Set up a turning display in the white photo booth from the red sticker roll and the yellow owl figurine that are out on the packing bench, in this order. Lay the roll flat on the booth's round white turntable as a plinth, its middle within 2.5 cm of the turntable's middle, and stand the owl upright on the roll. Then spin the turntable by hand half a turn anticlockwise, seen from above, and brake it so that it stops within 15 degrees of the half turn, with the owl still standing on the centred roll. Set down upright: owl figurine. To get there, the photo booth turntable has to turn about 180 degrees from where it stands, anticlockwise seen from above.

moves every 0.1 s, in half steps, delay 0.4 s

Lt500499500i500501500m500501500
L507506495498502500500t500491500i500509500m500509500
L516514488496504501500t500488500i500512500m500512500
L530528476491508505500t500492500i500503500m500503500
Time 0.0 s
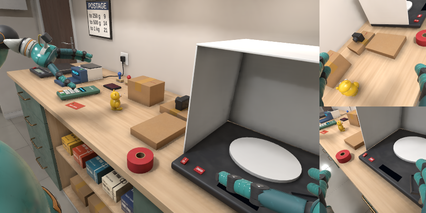C525 R548549304487543589599510510126t500425646i512574647m488574647e546589215 L437542417590543512491544411126t500575645i512426647m488426647e340574392

L544540464485514506500t500492502i500506502m500506502
L555550456483516506500t500501500i500503500m500503500
L560554452483516508500t500500499i500503499m500503499
L560556450482518510500t500500499i500501499m500501499
L560556448482518510500t500491501i500505501m500505501
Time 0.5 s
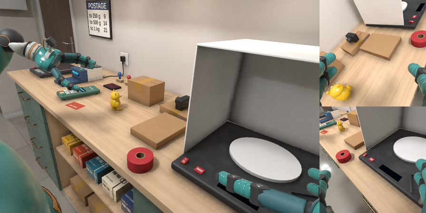C525 R548549303487543589599510510126t500425646i512574647m488574647e546589215 L443548412589546503484538409112t500563646i512435647m488435647e341574393

L559556446482516510500t500478502i500516502m500516502
L557554446484514510500t500497500i500503500m500503500
L557554444484514512500t500508498i500495498m500495498
L555556441484514512500i500491498m500491498e543458535
L551554445486512512500e549478536
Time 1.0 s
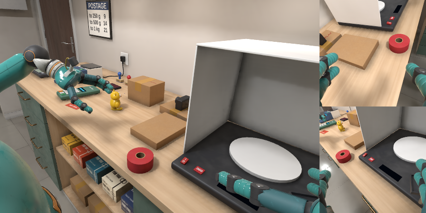C525 R548549304487543589599510510126t500425646i512574647m488574647e546589215 L460563398583552481467521408094t500554647i512444648m488444648e345567399

L548548450488510510500e560502535
L540538459493508509500
L529528470495506507500
L515516482
L505504493498502502500
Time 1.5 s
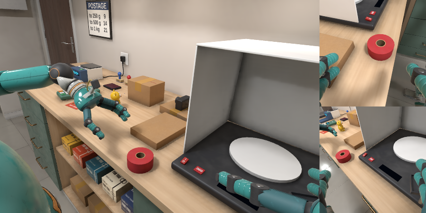C525 R548549304487543589599510510126t500425646i512574647m488574647e546589215 L475579381573558464454503411105t500562645i512440646m488440646e357560408

L500500498
hold
hold
L507504497
L518510490
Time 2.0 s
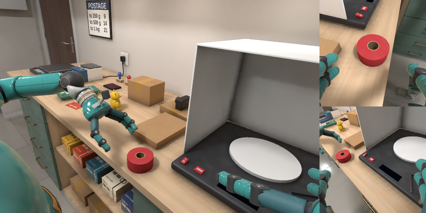C525 R548549303487543589599510510126t500425646i512574647m488574647e546589215 L478582378570559460451500413106t500562645i512440646m488440646e364563411

L531520484
L539526480
L542528478
L539530480t500498500i500501500m500501500
L535528481t500497500i500502500m500502500
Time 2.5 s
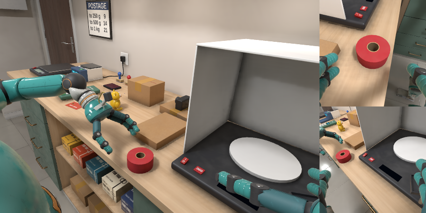C525 R548549304487543589599510510126t500425646i512574647m488574647e546589215 L482584376570559460451500413106t500562645i512440646m488440646e368566412

L531526482t500493501i500505501m500505501
L524522485t500496500i500504500m500504500
L520516489t500497501i500503501m500503501
L511510494t500493501i500506501m500506501
L504504499t500502500i500501500m500501500
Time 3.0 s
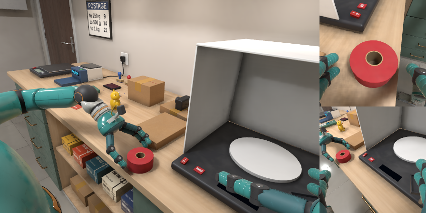C525 R548549304487543589599510510126t500425646i512574647m488574647e546589215 L493593369570559460451500413098t500558646i512442647m488442647e380575414

Lt500497500i500504500m500505500
Lt500492500i500508500m500509500
Lm500509500
Lt500489500i500510500m500511500
Lt500491500i500508500m500510500
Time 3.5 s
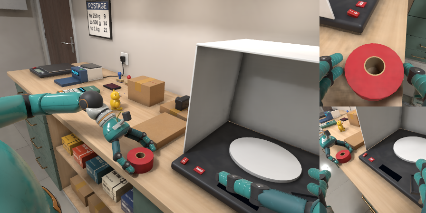C525 R548549303487543589599510510126t500425646i512574647m488574647e546589215 L495594369571559461451500413092t500555646i512447647m488445647e384578414

Lt500491499i500508499m500511500
Lt500490499i500509499m500511500
Lt500489498i500510499m500512499
L500492500t500488498i500511499m500514499
L500476500t500487498
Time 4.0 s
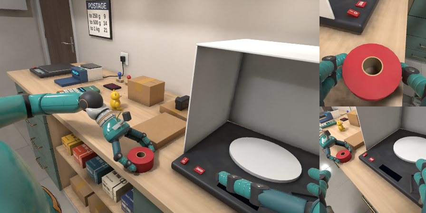C525 R548549304487543589599510510126t500425646i512574647m488574647e546589215 L495594369571559461451500413073t500545646i512456647m488453647e384578414

L500454500
L500442500m500512499
L500442500
L500454500
L500474500
L500490500
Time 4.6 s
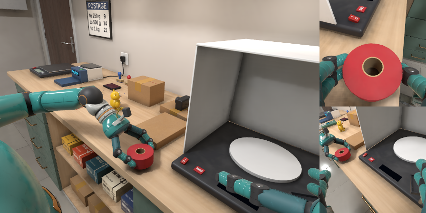C525 R548549304487543589599510510126t500425646i512574647m488574647e546589215 L495588368571559461451500413072t500545645i512457647m488455647e385574415

hold
hold
L514498488500494500500
L530496474500488500500
L551496457500480500500
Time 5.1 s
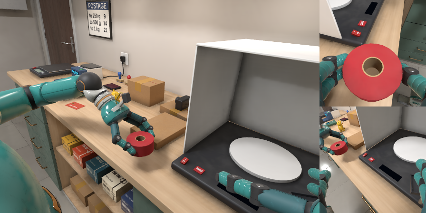C525 R548549304487543589599510510126t500425646i512574647m488574647e546589215 L495580368571559461451500413072t500545645i512457647m488455647e387570416

L569496445502472500500
L580494439502470500500
L586494440500470500500
L591498445500470500500
L594500453500470500500
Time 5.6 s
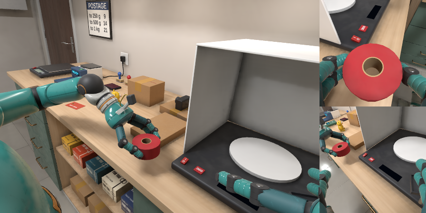C525 R548549304487543589599510510126t500425646i512574647m488574647e546589215 L505579360575559471464500407072t500545645i512457647m488455647e403572416

L595500474500470500500
L596500494500472500500e586488452
L593502512500474500500e567484459
L589502525500476500500e554488464
L582504534500478500500e543490468
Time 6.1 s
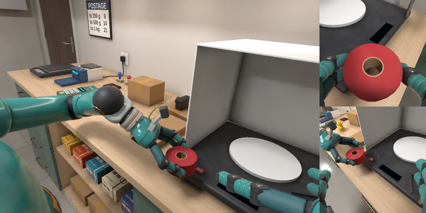C525 R548549304487543589599510510126t500425646i512574647m488574647e546589215 L527578348580559491489500401072t500545645i512457647m488455647e439574405

L581502538500480500500e539488469
L579502542500480500500e537486467
L579502542500480500500e538484465
L579502542500480498500e540480461
L576504544500480498500e541480457
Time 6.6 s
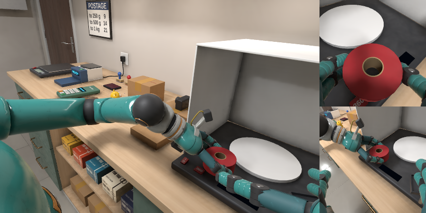C525 R548549304487543589599510510126t500425646i512574647m488574647e546589215 L552579353580559509511500401072t500545645i512457647m488455647e454570394

L573504541500482500500e539478455
L569506539500484500500
L558510531500490500500
L545512525500496500500
L534514519500498498500
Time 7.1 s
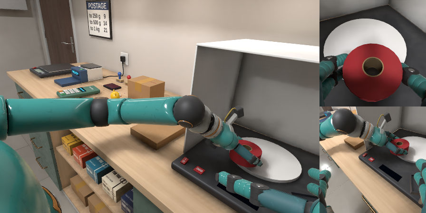C525 R548549304487543589599510510126t500425646i512574647m488574647e546589215 L575579364577559525531500405072t500545645i512457647m488455647e465564383

L526512514
L515508508
hold
hold
hold
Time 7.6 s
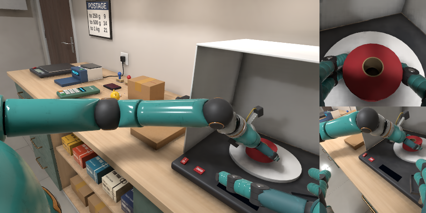C525 R548549304487543589599510510126t500425646i512574647m488574647e546589215 L586582370576559529536500407072t500545645i512457647m488455647e471562373

L500500502
hold
L500500502
hold
hold
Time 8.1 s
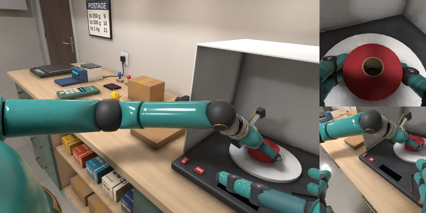C525 R548549304487543589599510510126t500425646i512574647m488574647e546589215 L587582371576559529536500407072t500545645i512457647m488455647e472562373

hold
L506500503
L512500504
L512502502
L506506499t500490499i500507499m500509499
Lt500497500i500503500m500503500
L500500500t500501500i500499500m500499500
Lt500502500i500498500m500498500
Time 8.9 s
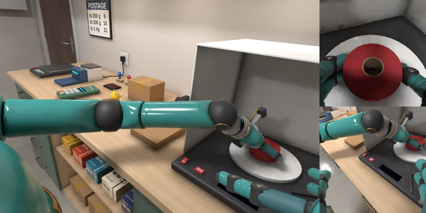C525 R548549304487543589599510510126t500425646i512574647m488574647e546589215 L589583371576559529536500407072t500545645i512457647m488455647e472561371

Lt500503500i500496500m500497500
Lt500504500i500495500m500496500
Lt500509500i500490500m500491500
Lt500507500m500493500
Lm500496500
hold
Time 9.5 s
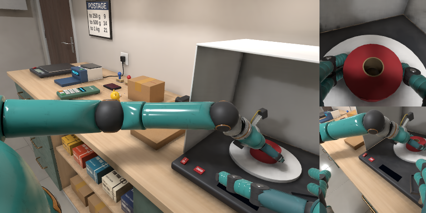C525 R548549304487543589599510510126t500425646i512574647m488574647e546589215 L589583371576559529536500407079t500549645i512454647m488452646e473561371

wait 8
L500500498
hold
hold
hold
L485492494t500503500i500497500m500497500
L468484487
L448482482e477506545
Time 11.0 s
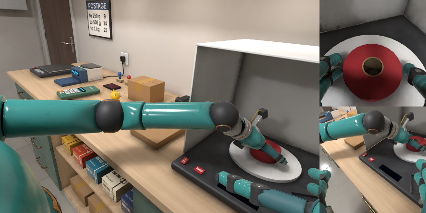C525 R548549304487543589599510510126t500425646i512574647m488574647e546589215 L589583371576559529536500407094t500556645i512445647m488445647e473561371

L431482474500498502500
L418484466500494502500m500499500
L409486460500492500500
L403486455500490500500e478514529
L402486455500490502500t500495500i500504500m500504500e483506522
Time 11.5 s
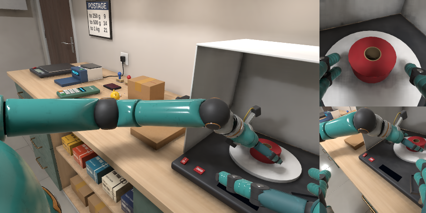C525 R548549304487543589599510510126t500425646i512574647m488574647e546589215 L576579366575559530537500407099t500559645i512443647m488443647e468563380

L398486453502488502500m500505500e490506511
L397486456502488502500i500505500e495506505
L396486468500488502500t500498500i500504500m500504500e493506507
L395484486500490502500t500498500e488506512
L399486515499492504500t500502500i500501500m500501500e474506526
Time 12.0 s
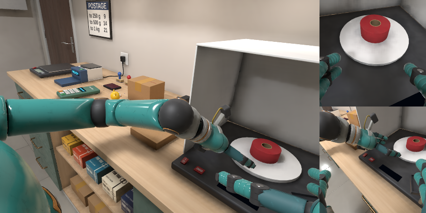C525 R548549304487543589599510510126t500425646i512574647m488574647e546589215 L552575355573558536544500410093t500555645i512445647m488445647e462567387

L405490543497494506500t500497500i500504500m500504500e457502546
L421490569497496508500t500499500i500501500m500501500e439498560
L435494587497498508500t500495500i500503500m500504500e424504566
L443494597497500508500t500499500i500499500m500499500e412506564
L447496599497500508500e404506559
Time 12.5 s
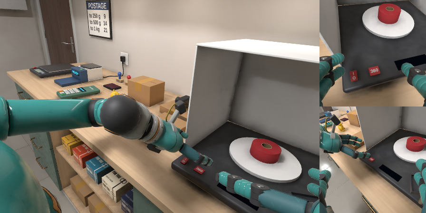C525 R548549303487543589599510510126t500425646i512574647m488574647e546589216 L525571356570559541551499414088t500554645i512449647m488449647e455569394

L449494600497500508500t500501500e399502552
L449494598497502508500t500501500i500499500e399502544
L449494598497502506500e396502535
L445496597497500504500e395500527
L442496594498496502500e394498519
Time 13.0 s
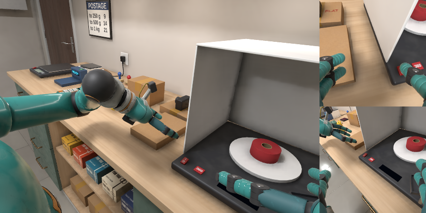C525 R548549303487543589599510510126t500425646i512574647m488574647e546589215 L507570384565565538551500414085t500551646i512450647m488450647e431570410

L436498590500494500500e393500510
L431500583503492496500e389500502
L424502580505490495500
L418502575507488493500
L417504571507486491500
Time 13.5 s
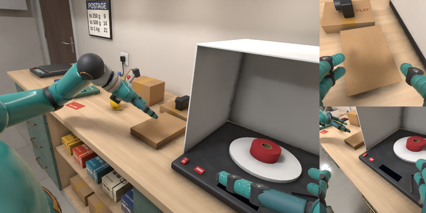C525 R548549304487543589599510510126t500425646i512574647m488574647e546589216 L493569407563567538552500414086t500552646i512449647m488449647e402570417

L415506566508484489500
L414506564510482489500
L414506564510482487500
L416506564512484488500
L416508564512482490500
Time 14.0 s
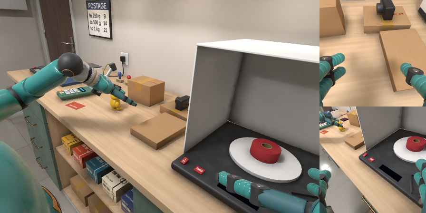C525 R548549303487543589599510510126t500425646i512574647m488574647e546589216 L468570430563559551563500422086t500552646i512449647m488449647e370571412

L421506559509482491500
L439504546507488493500
L461504531507492497500
L482502515504494499500
hold
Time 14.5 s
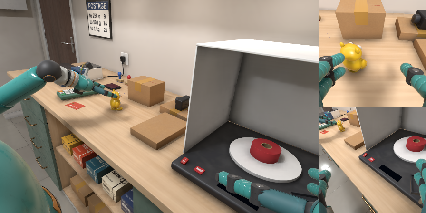C525 R548549303487543589599510510126t500425646i512574647m488574647e546589216 L446571447560548564573500432086t500552646i512449647m488449647e350582397

L500500500
hold
hold
L509508507
L517518519
L524526528
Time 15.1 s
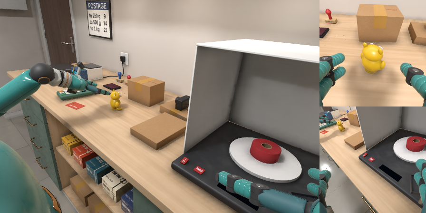C525 R548549304487543589599510510126t500425646i512574647m488574647e546589215 L442571450558545567576500434086t500552646i512449647m488449647e347585394

L529530535e518502513
L531528537
L529524535t500495500i500504500m500504500
L526522530t500496500i500502500m500502500
L522520528t500493500i500505500m500505500
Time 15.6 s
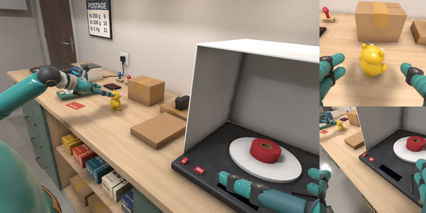C525 R548549304487543589599510510126t500425646i512574647m488574647e546589215 L447576456558546567575500434086t500552646i512449647m488449647e351586396

L519514523t500501500i500501500m500501500
L514510516t500498500i500503500m500503500
L507506507t500501500i500501500m500501500
Lt500499500i500502500m500502500
L500500500t500495500i500505500m500505500
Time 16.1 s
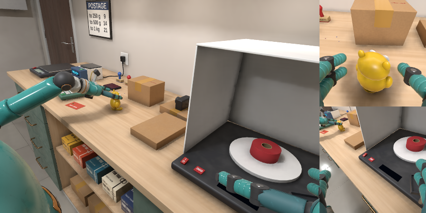C525 R548549304487543589599510510126t500425646i512574647m488574647e546589215 L454582464558546567575500434077t500547646i512453647m488453647e357588399

Lt500499500i500502500m500502500
Lt500496500i500504500m500504500
Lt500496500i500505500m500505500
hold
Lt500495500i500505500m500505500
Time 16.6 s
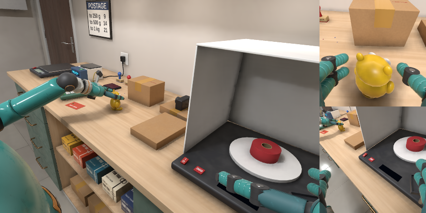C525 R548549304487543589599510510126t500425646i512574647m488574647e546589215 L455583465558546567575501434071t500545646i512457647m488457647e358588400

Lt500495500i500505500m500505500
Lt500495500i500505500m500505500
Lt500495500i500505500m500505500
Lt500495500i500505500m500505500
Lt500495500i500505500m500505500
Lt500495500i500505500m500505500
